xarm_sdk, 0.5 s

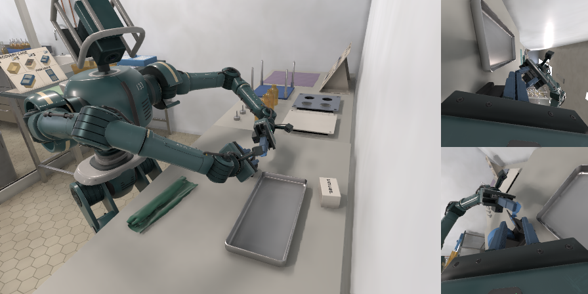R 499 166 976, -16 92 -35, 79 -9 -61, 32. L 503 233 965, 46 -87 -18, -22 -30 93, 2. Base. Camera 933 -485 1440, -57 67 -48, 77 63 -5
right.set_servo_cartesian([498.7, 166.0, 976.1, -119.9, -45.6, 31.9])
right.set_gripper_position(245)
left.set_servo_cartesian([502.7, 232.7, 965.4, 100.7, -18.9, 24.0])
left.set_gripper_position(12)
base.move(0.0, 0.0, 0.0)

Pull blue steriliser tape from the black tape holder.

right.set_servo_cartesian([498.8, 166.3, 976.0, -119.9, -45.6, 31.9])
left.set_servo_cartesian([499.3, 232.0, 972.0, 95.8, -32.9, 24.1])
left.set_gripper_position(29)
